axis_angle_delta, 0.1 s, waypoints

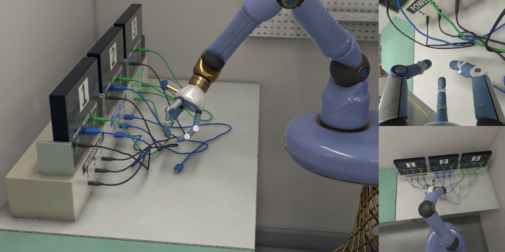R 555 162 923, 40 59 -70, -40 -58 -71, 41, tips 0 -32 147, 23 13 147, -23 13 147. Base. Camera 338 1647 1645, 10 -90 -42, -99 -12 1

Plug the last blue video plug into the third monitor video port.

position: -1.2 -3.2 -1.9; rotation: 0.26 -0.06 0.96 9.3; gripper: 2.4; thumb: 0.0 0.8 -0.3; index: -1.3 -0.7 -0.5; middle: 1.2 -0.7 -0.5
base: 0.0 0.0 0.0
